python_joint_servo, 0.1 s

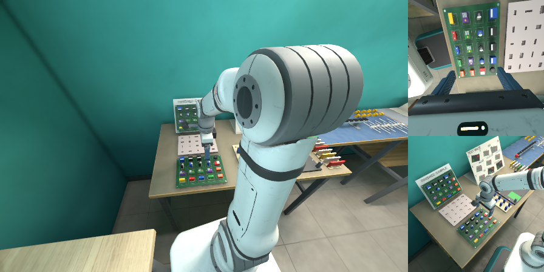R joints 2 3 124 0 53 -82, 435 -11 982, 0 0 -100, 98 -18 0, 90. Torso joints 431. Camera 4 126 1470, 71 -21 -67, -29 -96 0
arm.servo_j([0.030, 0.048, 2.172, 0.002, 0.916, -1.424])
arm.gripper.move(0.090)
torso.move(0.431)

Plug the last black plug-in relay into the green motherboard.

finish()
